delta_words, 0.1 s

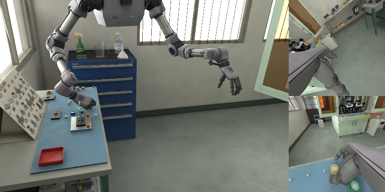R -335 663 1314, 8 80 60, 96 9 -25, 30, tips 15 15 124, 23 77 126, 5 43 74, -11 41 66, -27 38 59. L 503 505 1246, 0 100 0, -49 0 87, 96, tips 15 12 123, 26 -105 124, 5 -106 125, -16 -106 122, -40 -102 103. Base. Camera 703, 1 41 91, 100 -3 0

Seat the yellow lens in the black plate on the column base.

R right 2 down 15 away 1 tipaway 0 close 4t500503500i500495499m500500500r500500500l500500500 L right 0
